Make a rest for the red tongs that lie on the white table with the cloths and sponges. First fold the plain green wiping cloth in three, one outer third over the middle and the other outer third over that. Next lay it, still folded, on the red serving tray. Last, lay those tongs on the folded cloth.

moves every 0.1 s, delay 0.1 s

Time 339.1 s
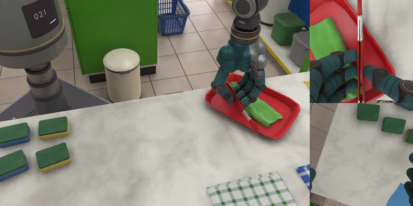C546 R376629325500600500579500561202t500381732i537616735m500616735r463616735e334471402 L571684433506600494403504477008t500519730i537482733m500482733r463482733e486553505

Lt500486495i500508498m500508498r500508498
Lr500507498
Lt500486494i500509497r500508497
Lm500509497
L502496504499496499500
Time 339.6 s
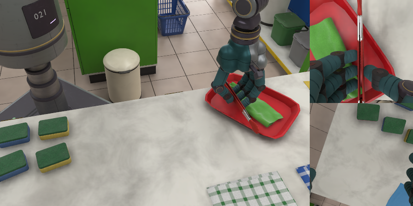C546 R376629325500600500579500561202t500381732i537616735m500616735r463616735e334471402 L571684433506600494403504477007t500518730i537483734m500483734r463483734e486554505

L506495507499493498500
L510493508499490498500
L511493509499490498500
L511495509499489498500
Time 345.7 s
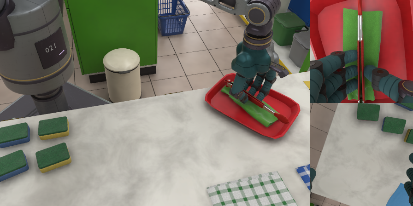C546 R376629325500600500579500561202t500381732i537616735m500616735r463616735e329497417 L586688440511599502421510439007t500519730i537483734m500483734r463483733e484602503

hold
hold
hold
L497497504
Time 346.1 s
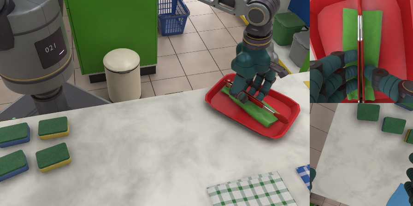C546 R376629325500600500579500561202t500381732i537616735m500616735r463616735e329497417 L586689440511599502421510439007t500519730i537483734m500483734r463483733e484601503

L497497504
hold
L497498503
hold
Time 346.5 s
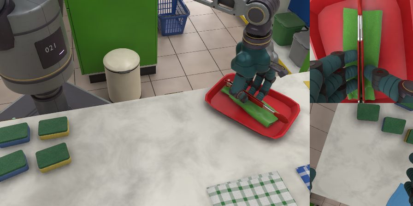C546 R376629325500600500579500561202t500381732i537616735m500616735r463616735e329497417 L586689440511599502421510439007t500519730i537483734m500483734r463483733e484605503

hold
L497498503500499500500t500488495i500507497m500507497r500507498e504476500
L498499503499498501500t500498498i500500499m500499499r500499499e504472501
L497497504498497501500t500509501i500491500m500491500r500491501e505477504
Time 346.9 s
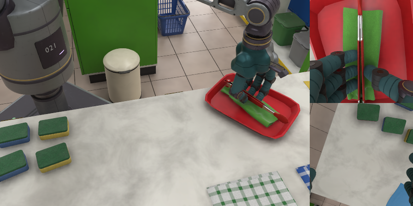C546 R376629325500600500579500561202t500381732i537616735m500616735r463616735e328497417 L585689440511599503422510439008t500519730i537483734m500483734r463483734e484602503

Lt500512502i500489501m500489501r500489501e503489504
L498496503498498500500t500511502i500491500m500490501r500490501
L497498503498499501500t500507500i500495499
Lt500504500i500499499m500497500r500498500
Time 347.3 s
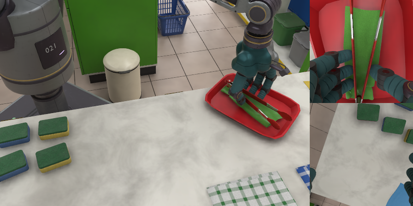C546 R376629325500600500579500561202t500381732i537616735m500616735r463616735e328498417 L585689440510600501424508436035t500533733i537469735m500470735r463471735e486594504

Lt500501500m500501500r500501500
Lt500497499m500502499
Lt500492498i500503500m500504499r500503499
Lt500488496i500505498m500506498r500505498
Lr500505498
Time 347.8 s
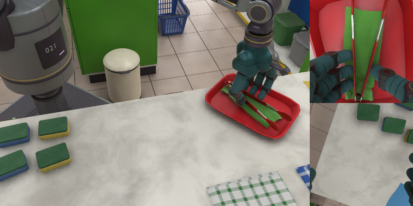C546 R376629325500600500579500561202t500381732i537616735m500616735r463616735e328498417 L586689440509600500424507436034t500533732i537469734m500470735r463471735e486595505

Li500504499
hold
Lt500495499
Lt500496499i500501500m500502499
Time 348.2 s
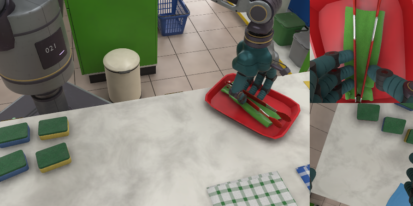C546 R376629325500600500579500561202t500381732i537616735m500616735r463616735e328498417 L586689440509600500424507436026t500527730i537472733m500473734r463473734e486595505

Lt500503500i500496500m500497500r500497500e501497501
L497497504499500500500t500513502i500489501m500489501r500489501e502496502
Re501504496 L497497504499500501500t500517502i500487501m500487501r500486501e501502502
L497495504498500501500t500515501i500490500m500489500e501509502
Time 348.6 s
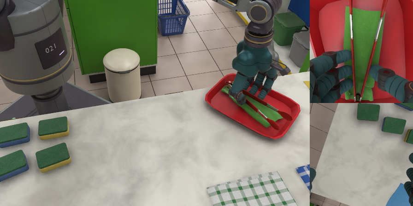C546 R376629325500600500579500561202t500381732i537616735m500616735r463616735e328498417 L586689440509600499424506436041t500534731i537465734m500466734r463466734e486594505

L497495503t500508500i500495500m500495500e501506501
L497492503t500503500e502490502
L496485503
L497474504499500499500
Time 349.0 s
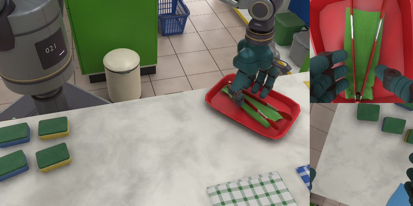C546 R376629325500600500579500561202t500381732i537616735m500616735r463616735e328498417 L586687440508600498424505436058t500545732i537458734m500458734r463458735e487592506

L496465505
L493458509499500499500
L490457512499502500500
L486458517500503501500
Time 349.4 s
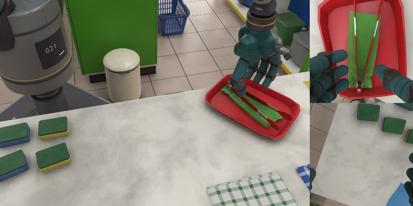C546 R376629325500600500579500561202t500381732i537616735m500616735r463616735e328498417 L585674441510599497424506436059t500545732i537458734m500458734r463458735e487573508

L484460521500504501500
L484461522500504502500
L484461522500505502500
L484462521501504502500
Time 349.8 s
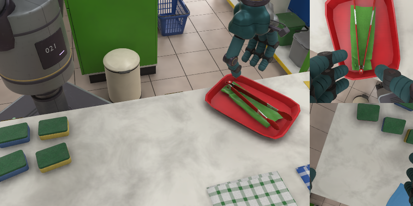C546 R376629325500600500579500561202t500381732i537616735m500616735r463616735e328498417 L579659449509599496420505440059t500545732i537458734m500458734r463458735e483548517

L485464521501504502500
L486467519501503503500
L489473516501503503500
L492482510
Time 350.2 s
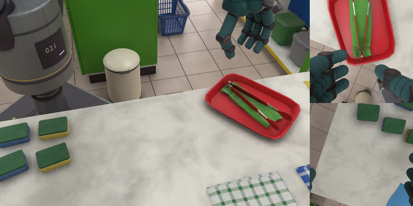C546 R376629325500600500579500561202t500381732i537616735m500616735r463616735e328498417 L573645456508600495417504445059t500545732i537458734m500458734r463458735e479532525

L496491506
hold
hold
hold
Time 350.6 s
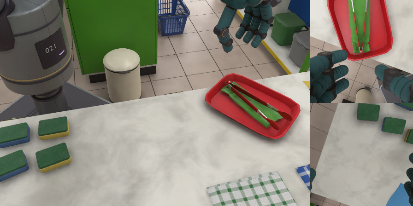C546 R376629325500600500579500561202t500381732i537616735m500616735r463616735e328498417 L571642458507600496416503446059t500545732i537458734m500458734r463458735e477529527

L500498501500501500500
hold
hold
L499499502
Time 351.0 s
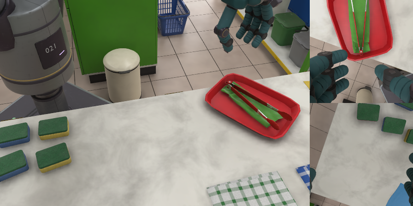C546 R376629325500600500579500561202t500381732i537616735m500616735r463616735e328498417 L571642458507600496416503446059t500545732i537458734m500458734r463458735e478530527

hold
hold
hold
hold
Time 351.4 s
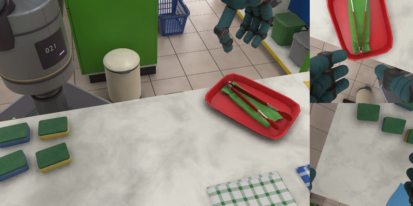C546 R376629325500600500579500561202t500381732i537616735m500616735r463616735e328498417 L571642458507600496416503446059t500545732i537458734m500458734r463458735e478529527

hold
hold
hold
hold
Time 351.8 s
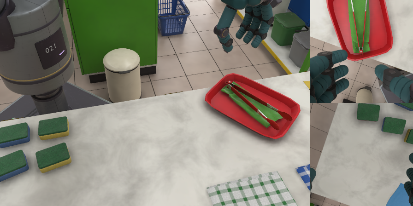C546 R376629325500600500579500561202t500381732i537616735m500616735r463616735e328498417 L571642458507600496416503446059t500545732i537458734m500458734r463458735e478529527

done
